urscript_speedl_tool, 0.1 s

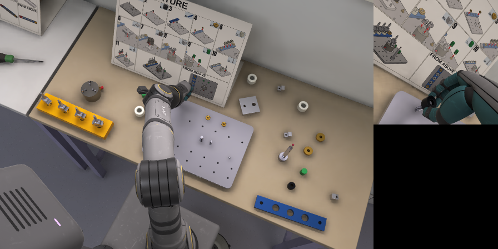R -9 1061 518, 0 100 2, 66 -2 75, 12, tips 13 26 104, 18 53 105, 4 49 105. Base. Camera 1126, 1 93 38, 100 -1 0

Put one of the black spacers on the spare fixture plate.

speedl(in_tool([-0.002, 0.000, 0.040, 0.00, 0.00, 0.00]), a=5)
rq_move(255)
set_thumb([0.000, 0.000, 0.000])
set_index([0.000, 0.000, 0.000])
set_middle([0.000, 0.000, 0.000])
set_base([0.000, 0.000, 0.00])
